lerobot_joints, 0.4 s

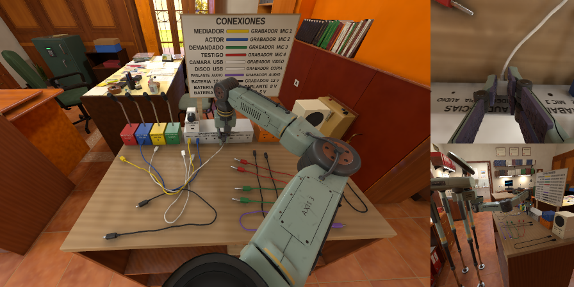R joints 51 97 -81 92 94 -94 39, 789 -38 49, 10 0 -99, -6 100 0, 16. Torso joints 617. Base. Head 0 41. Camera 240 0 504, 75 0 -66, 0 -100 0
{"j1.pos": 50.7, "j2.pos": 97.1, "j3.pos": -81.1, "j4.pos": 92.1, "j5.pos": 93.7, "j6.pos": -94.0, "j7.pos": 38.8, "grip.pos": 13, "t1.pos": 616.6, "forward.pos": 0.0, "left.pos": 0.0, "turn_left.pos": 0.0, "pan.pos": 0.1, "tilt.pos": 41.2}

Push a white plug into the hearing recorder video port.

{"j1.pos": 51.4, "j2.pos": 97.1, "j3.pos": -80.7, "j4.pos": 93.5, "j5.pos": 93.4, "j6.pos": -93.6, "j7.pos": 39.5, "grip.pos": 8, "t1.pos": 616.6, "forward.pos": 0.0, "left.pos": 0.0, "turn_left.pos": 0.0, "pan.pos": 0.1, "tilt.pos": 41.2}
